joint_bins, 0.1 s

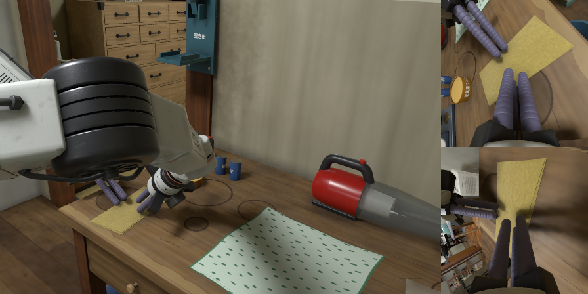R joints 103 40 47 79 -5 -56 -48, 680 -157 24, -1 66 -75, 88 -36 -33, 13. L joints 109 9 31 83 50 -31 39, 669 -85 18, 11 -76 -64, -90 20 -39, 12. Torso joints 679. Camera 163 -762 529, 74 54 -40, 60 -80 4

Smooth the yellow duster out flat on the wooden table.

128 126 128 129 128 131 129 29 128 128 128 128 128 128 128 28 128
